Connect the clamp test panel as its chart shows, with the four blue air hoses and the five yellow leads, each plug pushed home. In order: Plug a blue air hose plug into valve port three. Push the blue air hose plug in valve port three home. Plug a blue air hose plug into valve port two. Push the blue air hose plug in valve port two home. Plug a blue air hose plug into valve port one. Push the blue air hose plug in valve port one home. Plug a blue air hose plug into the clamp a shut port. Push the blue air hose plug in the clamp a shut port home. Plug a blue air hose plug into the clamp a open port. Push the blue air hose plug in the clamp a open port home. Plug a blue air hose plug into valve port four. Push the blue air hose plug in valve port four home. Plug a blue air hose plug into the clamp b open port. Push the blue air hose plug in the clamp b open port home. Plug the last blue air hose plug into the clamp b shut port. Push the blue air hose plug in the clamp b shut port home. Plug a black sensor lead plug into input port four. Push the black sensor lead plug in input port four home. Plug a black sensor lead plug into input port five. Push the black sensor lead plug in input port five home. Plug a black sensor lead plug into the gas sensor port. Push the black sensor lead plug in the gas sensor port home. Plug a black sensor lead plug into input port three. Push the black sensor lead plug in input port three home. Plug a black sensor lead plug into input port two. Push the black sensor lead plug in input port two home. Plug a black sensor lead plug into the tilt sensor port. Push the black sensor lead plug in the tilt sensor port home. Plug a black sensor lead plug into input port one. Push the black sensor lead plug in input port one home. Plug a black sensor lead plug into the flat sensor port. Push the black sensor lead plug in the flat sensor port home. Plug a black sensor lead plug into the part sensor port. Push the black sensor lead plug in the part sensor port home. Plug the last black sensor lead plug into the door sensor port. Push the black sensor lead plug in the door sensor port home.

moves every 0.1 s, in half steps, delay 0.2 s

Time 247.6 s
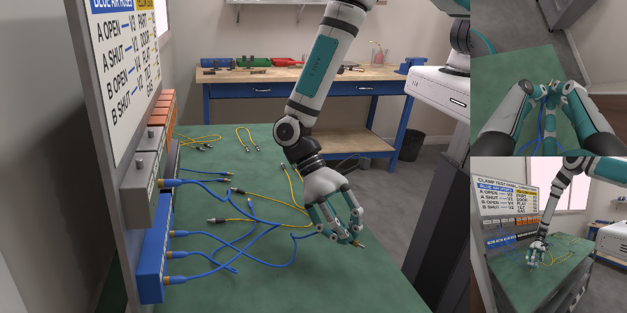C527 R563611370541567438411514456004t500491643i508497642m504506642r496513645l490492645e579478421

R484470502487542503500
R486468501489542506500
R486466501493544508500
R486466498496544508500
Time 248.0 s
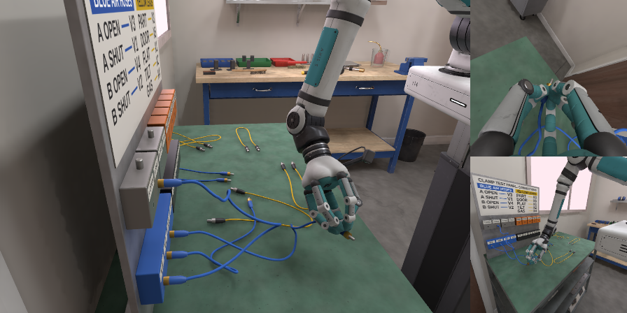C527 R558605369518560422402509484004t500491643i508497642m503506642r496513645l490492645e581472427

R486466495497544510500
R484464492500542513500
R481462492504542515500
R480460490506542518500
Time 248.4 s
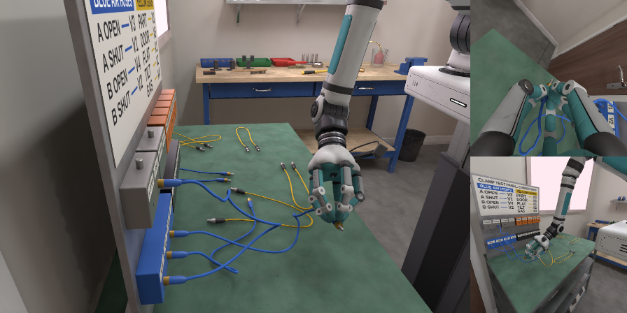C527 R554599368492559419401504513004t500491643i508497642m503506642r496513645l490492645e587464427

R480458488508540519500
R479458486509538518500
R479460486511538517500
R480460485511538517500
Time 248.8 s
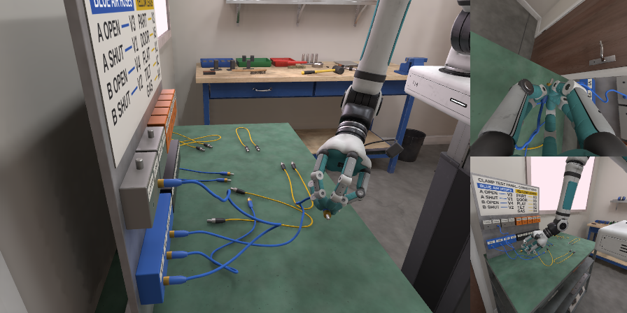C527 R548589366457559431411489545004t500491643i508497642m503506642r496513645l490492645e597455421

R481460482510538515500
R480462478507538509500
R479462476505538506500l530516473
R479462473501540504500
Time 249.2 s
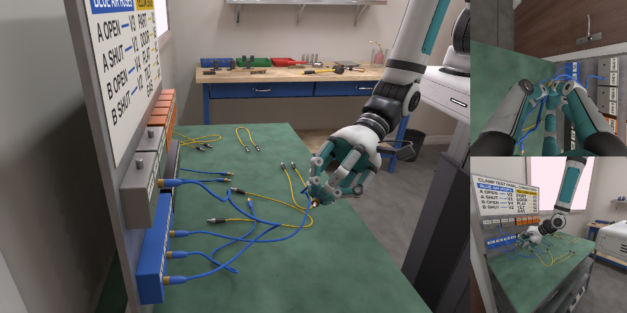C527 R542581363434558451429476566003t500491643i508497642m503506642r496513645l490492645e608449414

R479460470498542501500
R478460472495542497500
R478462472489542493500
R475464471487542490500
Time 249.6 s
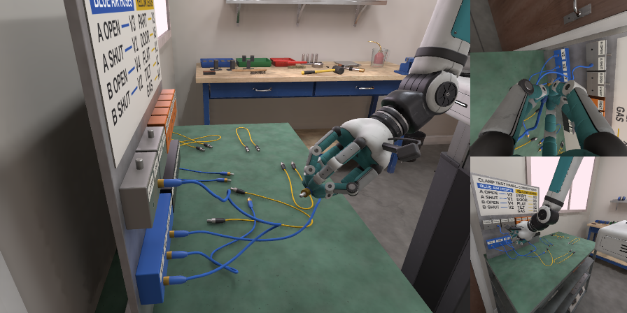C527 R537574357422557473452474584003t500491643i508497642m503506642r496513645l490492645e617447408

R472468474485540487500
R472472477480538485500
R470474478478536484500
R467476477475534484500
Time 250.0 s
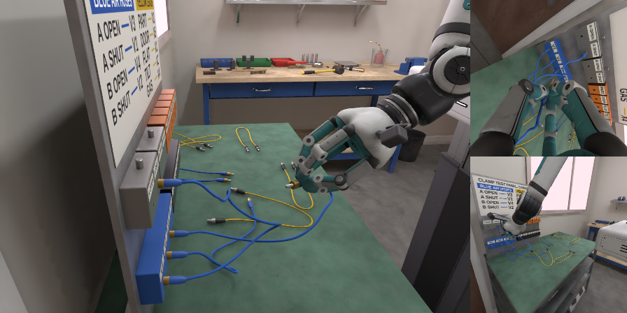C527 R531567351422562491478487597003t500491643i508497642m503506642r496513645l490492645e620447405

R466478479474532483500
R461482480474530483500
R461488482476526486500
R477494490484516490500
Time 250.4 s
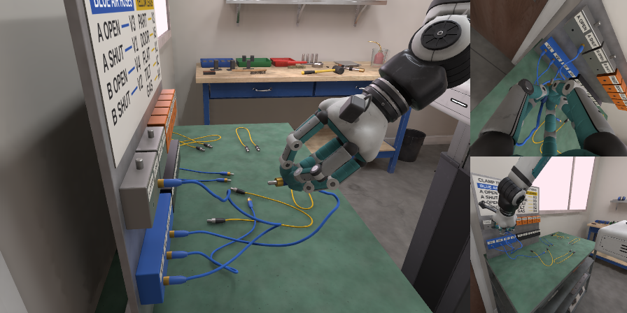C527 R524562346429570497503507600003t500491643i508497642m503506642r496513645l490492645e618448404

R492494499492506496500
R500496503497502500500
hold
hold
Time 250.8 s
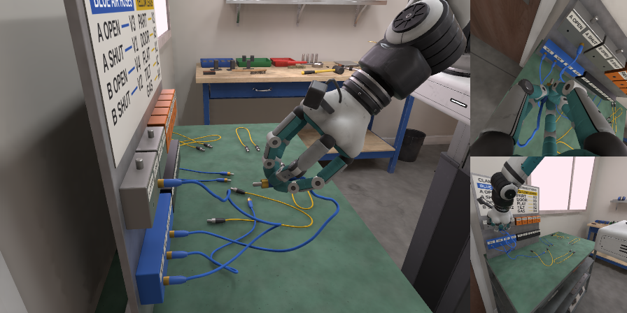C527 R519562344433575497513516598003t500491643i508497642m503506642r496513645l490492645e615450404

hold
hold
hold
hold
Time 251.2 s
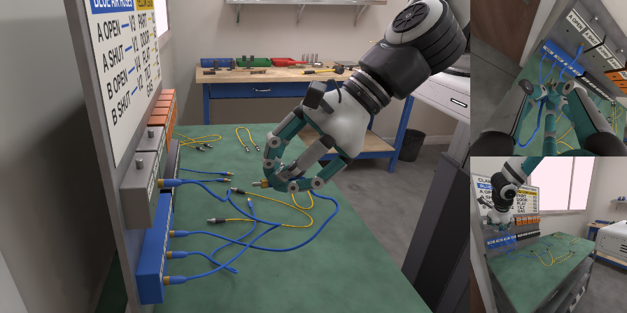C527 R519562344433575497514516598003t500491643i508497642m503506642r496513645l490492645e615450404

hold
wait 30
R482500494499502498500
R461504482496502498500
R446506479496504498500
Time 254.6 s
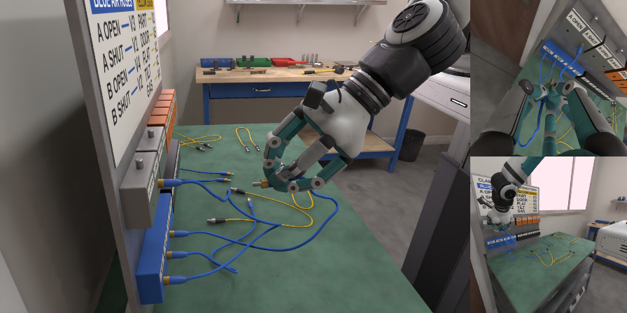C527 R518562344434575497514516598003t500491643i508497642m503506642r496513645l490492645e615450404

R440506481496504498500
R436506484494504499500
R436504487494504499500
R438504492
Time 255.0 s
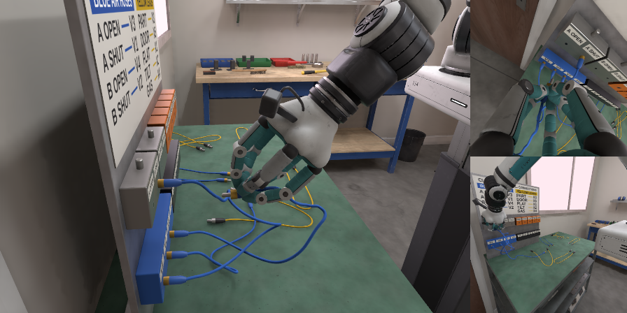C527 R506564339435576497517518597003t500491643i508497642m503506642r496513645l490492645e608457400

R445502498
R454502500
R466500502
R481500502
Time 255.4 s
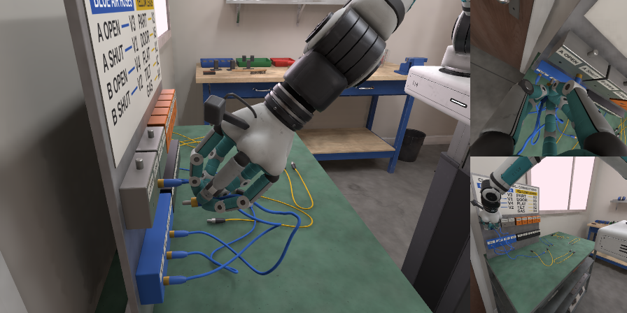C527 R492565337435576497519520596003t500491643i508497642m503506642r496513645l490492645e601466398

hold
hold
hold
hold
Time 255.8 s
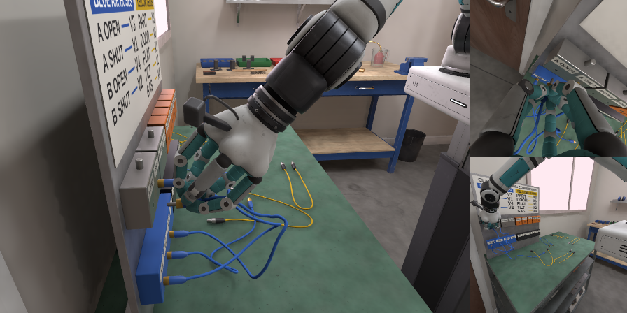C527 R489566337435576497518520596003t500491643i508497642m503506642r496513645l490492645e598470398

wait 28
R500496503
R494496502
R489498499501498502500
R486496498
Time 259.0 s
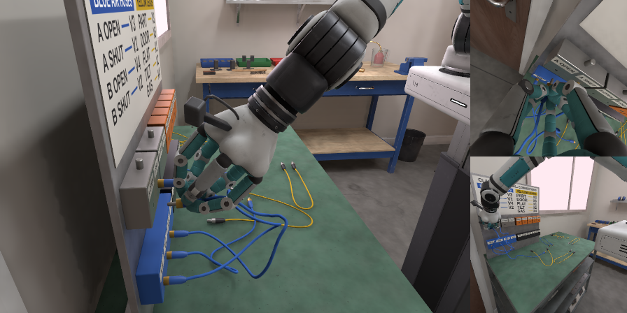C527 R488566337435576496518520596003t500491643i508497642m503506642r496513645l490492645e598470398

R487496500500500503500
R491496502
R496496501
R496496501
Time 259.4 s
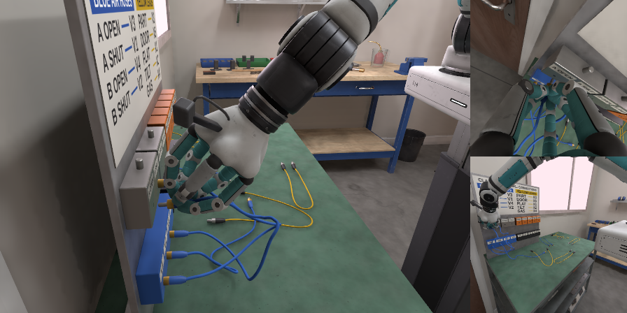C527 R485566336434575496518520596003t500491643i508497642m503506642r496513645l490492645e597472397

hold
R500498503
R501498502
R498498501
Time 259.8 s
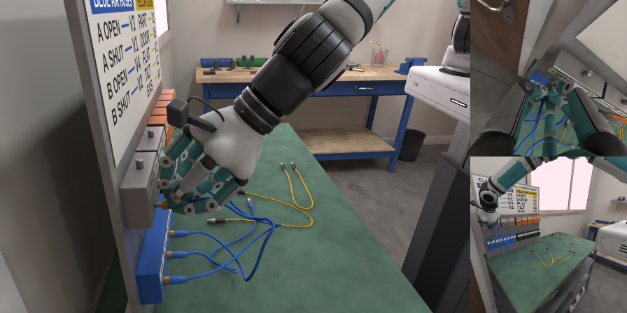C527 R484566336434575496518520596003t500491643i508497642m503506642r496513645l490492645e596473397

hold
R500498503
hold
hold
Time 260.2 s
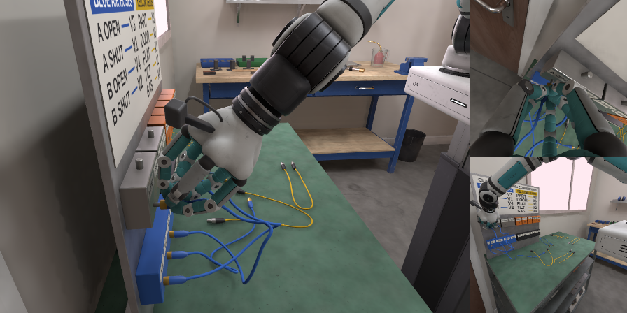C527 R483566335434575496518520596003t500491643i508497642m503506642r495513645l490492645e596474397

hold
hold
hold
hold
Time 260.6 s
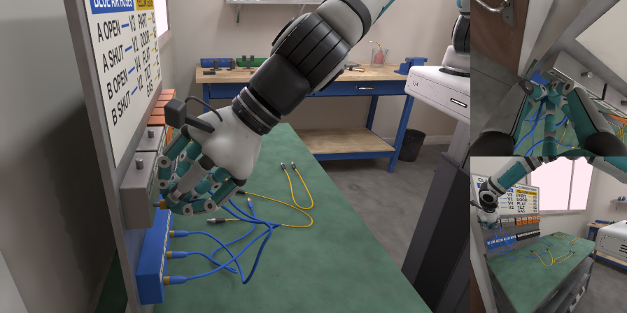C527 R483566336434575496518520596003t500491643i508497642m503506642r495513645l490492645e595474397

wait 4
R500496503
R498496501
R497496502
R497496502500500503500
R497496502498500507500
R498496501498500514500
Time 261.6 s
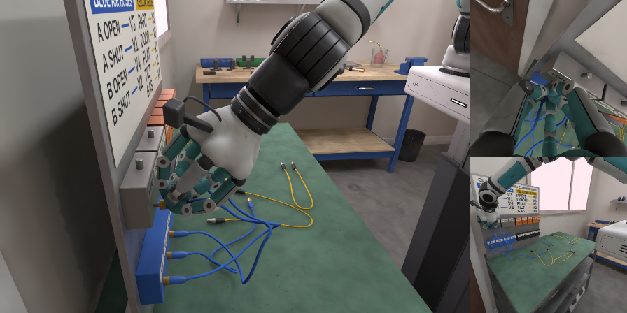C527 R483566335434575496518520596003t500491643i508497642m503506642r495513645l490492645e595474397

R500498503499500521500m485478478
R500498503498500527500
R502498503497500528500
R502498503497500528500
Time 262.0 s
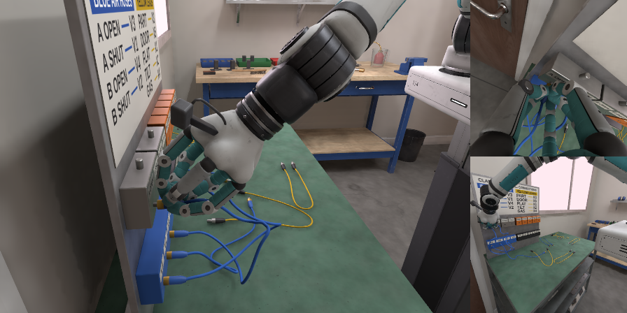C527 R482566335428569496516522596003t500491643i508497642m503506642r495513645l490492645e596473396

R501498502497500525500
R501496502498500517500
hold
hold
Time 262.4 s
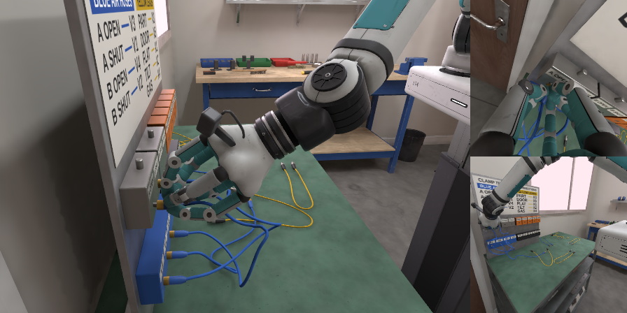C527 R483566335416554494511527596003t500491643i508497642m503506642r495513645l490492645e598473395

hold
hold
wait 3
Rt500494504i506498505m506506505r496498502l496504502
Rt500495503i503499503m503503503r498496500l500505500
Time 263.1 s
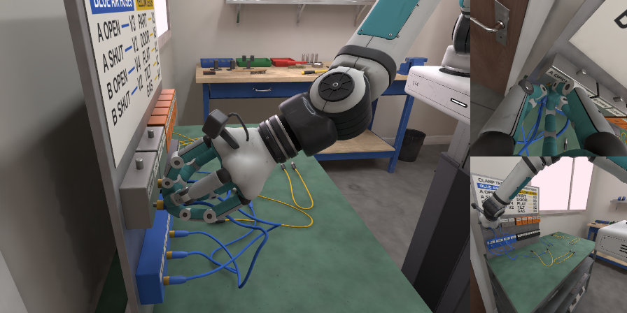C527 R483566335415552494510527596003t500491643i508497642m503506642r495513645l490492645e598473395

Rt500506496i489504493m495491494r507484490l514510490
Rt500507495i489504492m494491493r507485490l514509490
R500496503t500501498i497501497m499498498r502492495l506505495
R500490503t500492502i507498502m507508503r495501500l495502500
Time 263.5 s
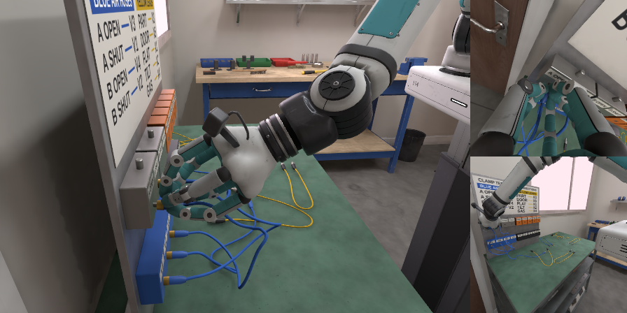C527 R483566335415552494510527596006t500489644i509496644m504506643r495514646l489492646e598473395

R500488503t500490503i510498503m509511504r493503501l491501501
Rt500493503i507499503m507509504r494501501l493502502
R502494503t500494501i508498501m506508502r493503500l491501501
Rt500493500i508497500m505507501r491506500l489500501
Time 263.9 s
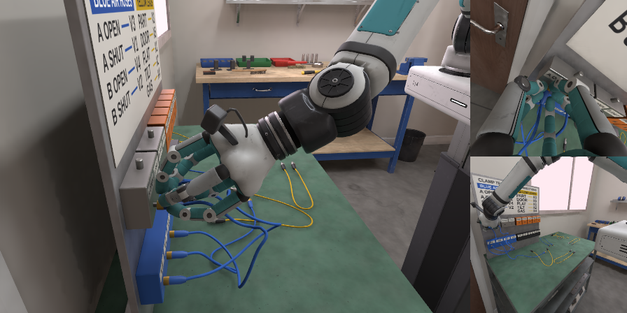C527 R482564335414551494510527596019t500482646i516495646m509513645r491517646l483493646e598473395

Rr491506500l488499500
Rr493506500l491499500
Rr499502500l499499500
R505498503498498501500t500497500i503499500m502503500r501501500l501499500
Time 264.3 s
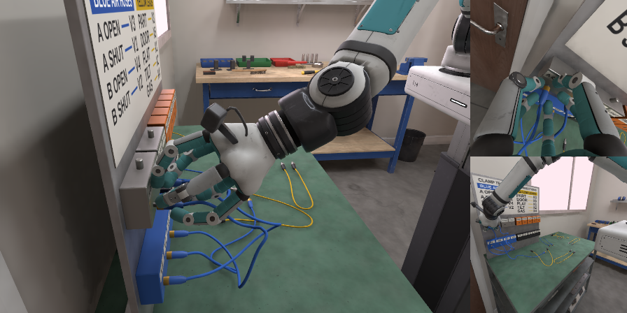C527 R482564335414551494510527596036t500475646i524492646m515520647r482522646l473493647e598473395

R511500507501494502500
R511506507502494503500r501500500
R505510503501494502500
R501512502t500503500i497501500m497497500r502498500l503501500
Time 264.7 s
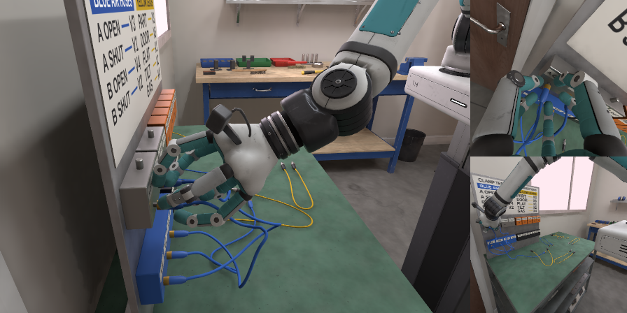C527 R483565336414551492507527596041t500472646i527491646m517523647r482523646l472491647e598472395

R500508503t500504500i496502500m497496500r503497500l505501500
Rm497496500r503497500
R504498502t500504500i496502500m497495500r503497500l505501500
Rt500504500i496501500m497496500r503496500l505502500
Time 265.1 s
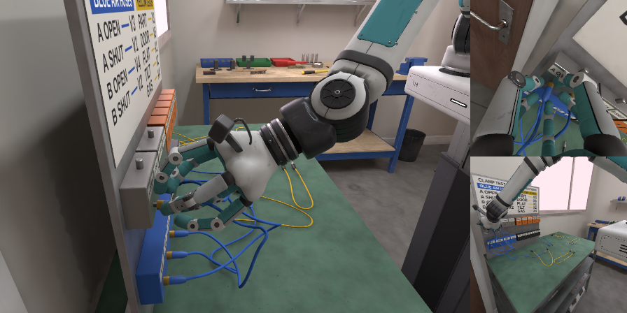C527 R483568336414550491505526596036t500474646i524492646m515521647r484522646l475492647e598473395

Rt500504500i496501500m497496500l505502500
Rt500504500i496501500m497495500r503496500l505502500
Rt500504500i496501500m497495500r503496500l505502500
Rt500504501i496501500m497495500r503496500l505502500
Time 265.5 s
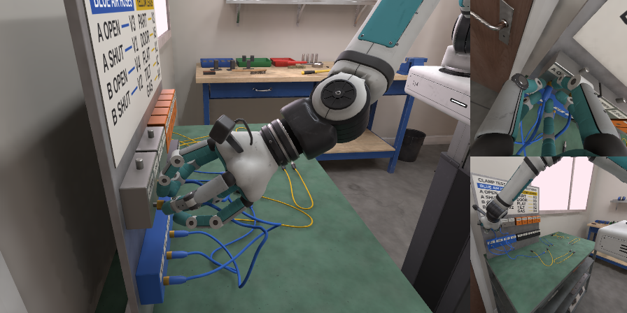C527 R483567336414550491505527596026t500479646i520493646m512516647r487518646l480494647e598473395

Rt500504500i495501500m496495499r503496500l506502499
Rt500505500i495502500m496495499r503496500l501500499
Rt500505500i495502500m496495500r503496500
Rt500505500i495502500m499500500r500499500
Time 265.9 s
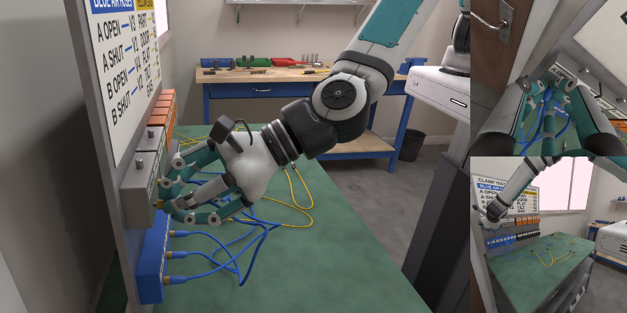C527 R483568336414550491505527596015t500484647i516495647m508511647r490514647l485495647e598473395

Rt500505500i495502500
R500498503t500500499i494502500
R498500504t500502499i497501498m498497498r502497498l502501499
R495500504t500511493i485504489m490484489r511484489l515505491
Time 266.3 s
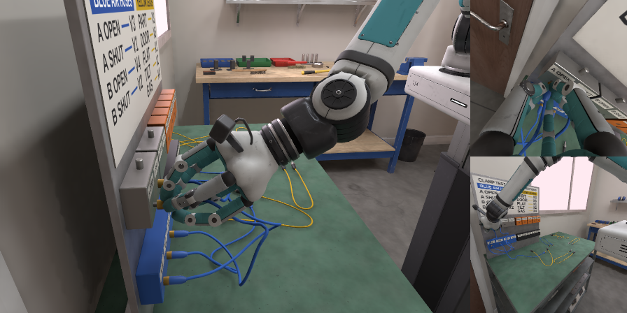C527 R483567336414550491505527596012t500488647i512497648m507511647r490514648l483494647e598473395

R491500505t500521486i473508478m483474478r519474478l528509480
R488500504t500526480i466511469m479470469r523469469l535511471
R488504504t500526481m480471470r522470470l533511473
R485506504500500500500t500525482r522471471l532511474
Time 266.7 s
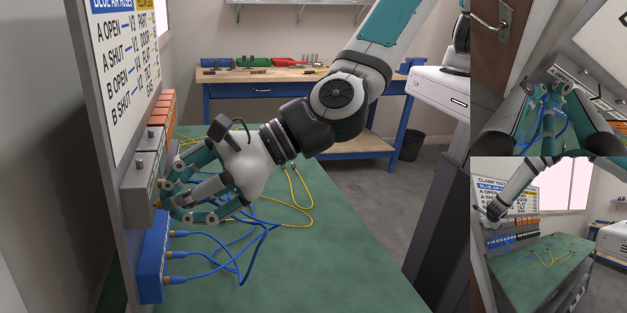C527 R483567336414550490505527596007t500489646i510497646m505508646r491511646l485495645e597473395

R482508504m480471471
R481508505
R484510505
R485512507
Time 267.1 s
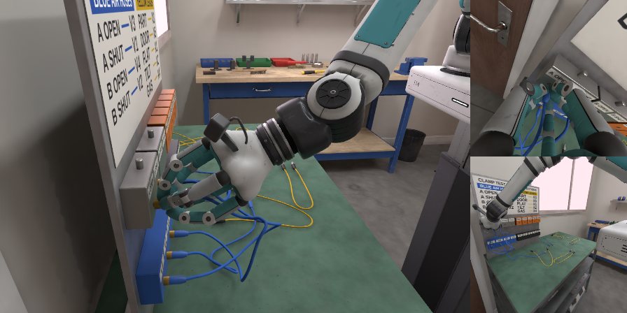C527 R482567336414549490504527596006t500490645i509497646m505508646r492511646l486495645e597474395

hold
R485514507
hold
hold
R489510506
